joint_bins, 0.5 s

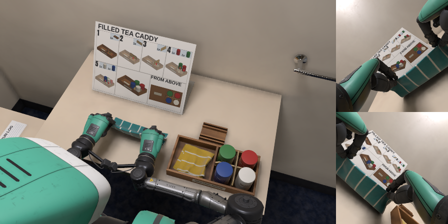R joints 65 43 -99 124 -28 -80 94, 491 -56 87, 68 0 -73, 73 13 68, 0, tips 15 38 125, 24 49 125, 7 49 126, -10 43 56, -22 42 51. L joints 54 56 -88 128 -33 -69 92, 493 116 88, 68 0 -73, -72 14 -68, 0, tips 15 -38 125, 24 -48 125, 6 -49 126, -10 -43 56, -22 -41 51. Torso joints 249. Base. Camera -45 -283 1072, 54 17 -82, 30 -95 0

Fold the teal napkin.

113 126 114 130 101 115 137 0 128 128 128 128 128 128 128 128 128 128 128 128 128 128 128 110 129 115 130 95 117 141 0 128 128 128 128 128 128 128 128 128 128 128 128 128 128 128 128 128 128 128
